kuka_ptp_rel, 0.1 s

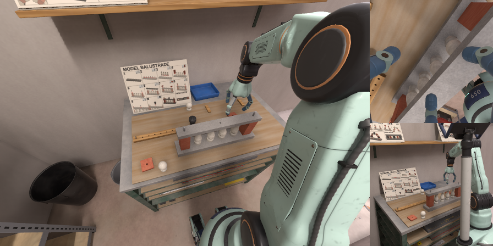R joints 20 15 95 3 64 154, 448 -157 207, -1 1 -100, -100 -8 1, 87, tips 0 -52 147, 44 26 146, -44 25 147. Torso joints 280. Base. Head -14 50. Camera 47 191 646, 62 -16 -77, -24 -97 0

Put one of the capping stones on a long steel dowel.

PTP_REL {A1 1.20, A2 3.15, A3 -4.65, A4 -0.01, A5 1.49, A6 -1.87}
GRIP(88.5)
